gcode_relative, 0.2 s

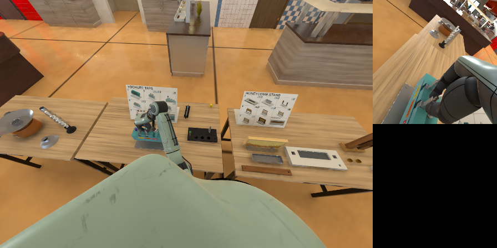R 123 574 200, -2 4 -100, -67 74 4, 0, tips 20 45 148, 22 70 149, 8 54 76, -14 52 67. Base. Head 53 55. Camera 73 58 902, 34 46 -82, 80 -60 0

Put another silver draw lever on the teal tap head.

G91 G1 X0.0 Y0.1 Z-0.7
M100 (thumb) -2.1 -13.6 4.5
M100 (index) -0.7 12.1 4.5
